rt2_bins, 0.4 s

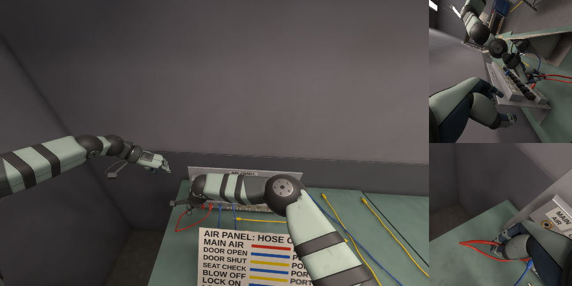R 469 160 981, -33 16 -93, 93 24 -29, 0, tips 13 35 105, 20 42 106, 5 39 106, -8 35 50. L 523 265 1163, 31 -13 -94, 0 99 -14, 26, tips 13 -13 104, 13 -66 106, 5 -37 62, -8 -34 55. Base. Camera 143 12 1595, 81 9 -58, 11 -99 0

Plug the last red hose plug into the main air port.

0 129 128 142 120 113 164 255 128 128 128 128 128 128 128 128 128 128 128 128 128 128 128 128 128 128 173 128 128 128 128 128 128 128 128 128 128 128 128 128 128 128
